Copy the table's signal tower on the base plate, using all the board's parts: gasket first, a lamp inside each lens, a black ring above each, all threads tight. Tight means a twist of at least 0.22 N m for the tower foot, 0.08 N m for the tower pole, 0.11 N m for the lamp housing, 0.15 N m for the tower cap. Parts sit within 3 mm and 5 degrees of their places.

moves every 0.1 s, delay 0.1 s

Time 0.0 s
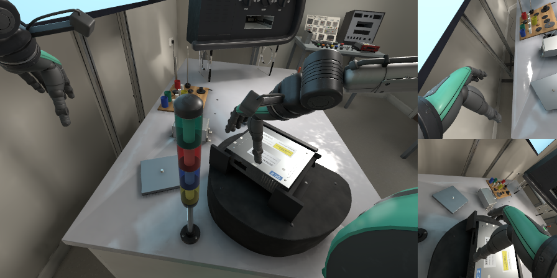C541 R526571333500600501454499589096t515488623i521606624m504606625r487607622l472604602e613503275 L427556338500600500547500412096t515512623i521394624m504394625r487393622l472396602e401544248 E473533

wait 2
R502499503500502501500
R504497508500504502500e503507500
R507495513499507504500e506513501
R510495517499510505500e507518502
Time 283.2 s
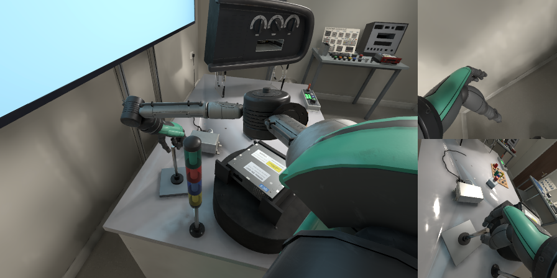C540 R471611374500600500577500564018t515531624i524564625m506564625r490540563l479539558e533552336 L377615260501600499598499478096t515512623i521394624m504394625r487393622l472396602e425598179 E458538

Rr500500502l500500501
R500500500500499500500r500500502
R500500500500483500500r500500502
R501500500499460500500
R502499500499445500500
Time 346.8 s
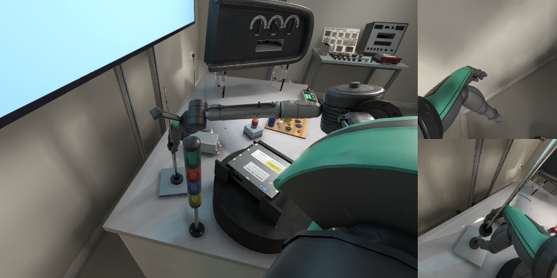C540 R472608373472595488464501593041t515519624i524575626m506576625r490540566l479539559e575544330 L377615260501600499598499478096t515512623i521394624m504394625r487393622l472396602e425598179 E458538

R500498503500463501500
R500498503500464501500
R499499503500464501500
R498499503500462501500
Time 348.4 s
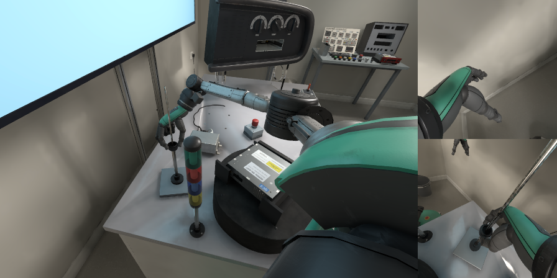C540 R472608374505595469401501486029t515526624i524569625m506570625r491540561l479540555e554552336 L377615260501600499598499478096t515512623i521394624m504394625r487393622l472396602e425598179 E458538

R505500498501549500500t502519495i499491498m500491497r500501497l500501498
R504500498501545500500
R503500498500541500500
R502500497500538500500m500489496r499501499l500501498
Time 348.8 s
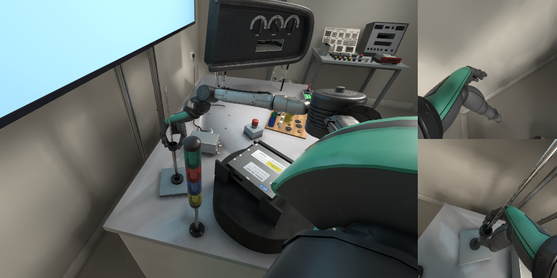C540 R472608374485595473413501549029t514526624i524570625m506571625r490541558l479541553e572547331 L377615260501600499598499478096t515512623i521394624m504394625r487393622l472396602e425598179 E458538

R502501496500537500500
R502501496500537500500
R501501496500538500500t503517495i498489497r500501499
R500501496500540500500
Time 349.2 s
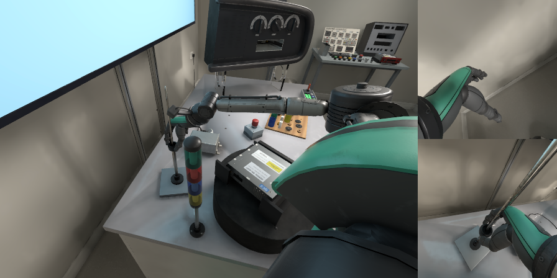C540 R472608373473595484449501586029t514527624i525570625m507572625r490541557l478541551e576546329 L377615260501600499598499478096t515512623i521394624m504394625r487393622l472396602e425598179 E458538

R500500496501544499500
R499500496501551499500
R498500496501552499500e461518512
R498500496500545499500e459515511
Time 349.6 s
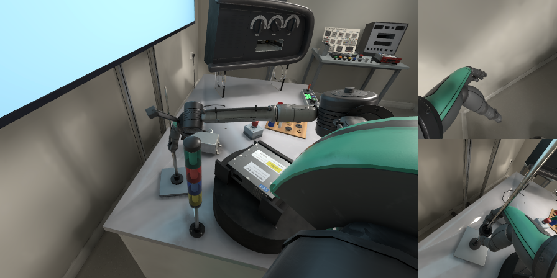C540 R472608373469595500501500600029t515527624i524570625m507571625r490542556l478541551e570549331 L377615260501600499598499478096t515512623i521394624m504394625r487393622l472396602e425598179 E458538

R498500497500537499500e461512508
R498500497500533499500
R499499497500527499500t501510498i499494499m499494499
R499500498500515499500t500501500i500499500m500499500
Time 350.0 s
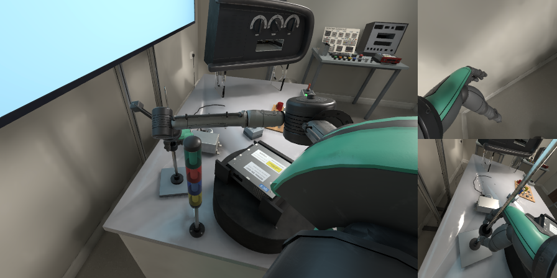C540 R471608373474595518559500581029t515527624i524570625m507571625r490542556l478541551e552556335 L377615260501600499598499478096t515512623i521394624m504394625r487393622l472396602e425598179 E458538

Rt500499500i500501500m500501500
Rt500499500i500502500m500501500
Rt500498500i500502500m500502500
Rt500497500i500502500m500502500
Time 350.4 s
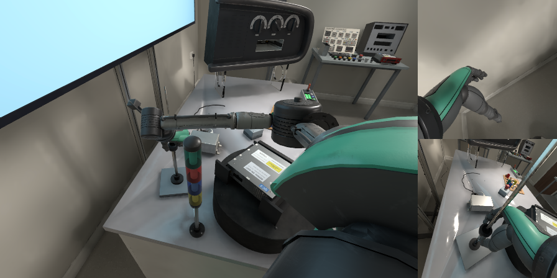C540 R471608373476595520565500576033t515525624i525573626m507574625r490542556l478541551e550556335 L377615260501600499598499478096t515512623i521394624m504394625r487393622l472396602e425598179 E458538

Ri500502500m500502500
hold
Rt500498500m500500499r500500501l500500501
Rt500497500i499500500m500499500r500500503l500499503
Rr500499503l501497504
